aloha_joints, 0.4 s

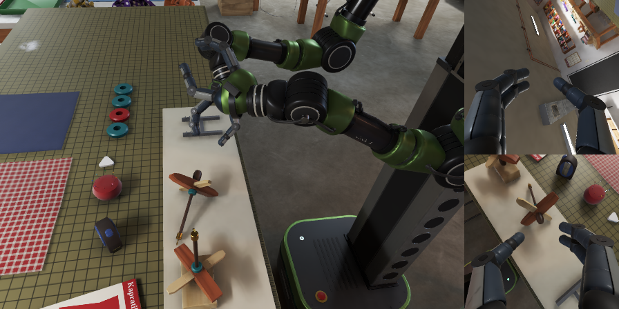R joints -7 15 90 50 -109 36, 582 -22 156, 40 49 -78, 85 -51 12, 55, tips 0 -36 145, 12 35 147, -12 36 146. L joints -10 -2 118 17 -41 -60, 612 16 393, 63 -73 27, 66 32 -68, 38, tips 0 28 146, 12 -27 146, -12 -27 147. Torso joints 761. Base. Camera 638 618 712, -13 -71 -70, -99 14 4
[-0.183, -0.034, 2.065, 0.290, -0.716, -1.044, 0.30, 0.000, 0.028, 0.146, 0.012, -0.027, 0.146, -0.012, -0.027, 0.147, -0.116, 0.264, 1.570, 0.869, -1.909, 0.635, 0.43, 0.000, -0.036, 0.145, 0.012, 0.035, 0.147, -0.012, 0.036, 0.146, 0.761, 0.000, 0.000, 0.000]

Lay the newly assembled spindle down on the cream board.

[-0.183, -0.034, 2.066, 0.288, -0.717, -1.043, 0.30, 0.000, 0.029, 0.145, 0.012, -0.028, 0.147, -0.012, -0.027, 0.146, -0.112, 0.258, 1.587, 0.873, -1.911, 0.640, 0.44, 0.000, -0.036, 0.145, 0.012, 0.035, 0.147, -0.012, 0.036, 0.146, 0.761, 0.000, 0.000, 0.000]
